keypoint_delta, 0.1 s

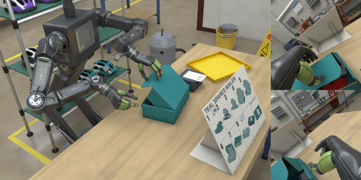R -52 777 1073, 93 37 4, 5 -2 -100, 25, tips 15 19 125, 15 74 125, 7 43 73, -10 41 65, -22 39 58. L 35 716 1182, 31 94 -15, -85 34 41, 54, tips 14 -12 124, 21 -80 125, 4 -81 125, -13 -82 122, -27 -84 109. Base. Camera 1768, -4 55 83, 100 7 0

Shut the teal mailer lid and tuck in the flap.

R496495457486504539502504532t500500500i501499501m500500501r500500500l500500500 L500500500504498499497501502t500499500i500500500m500500500r500500500l500500500 B500500500
